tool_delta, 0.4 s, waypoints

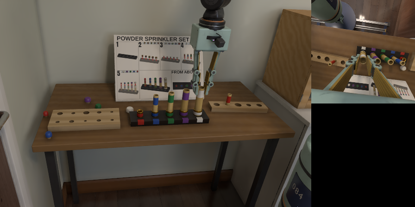R 207 425 915, 0 100 0, -99 0 -17, 27. Base. Camera 1368, 3 48 87, 100 -6 0

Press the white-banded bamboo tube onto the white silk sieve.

R500500500500500500517 B500500500
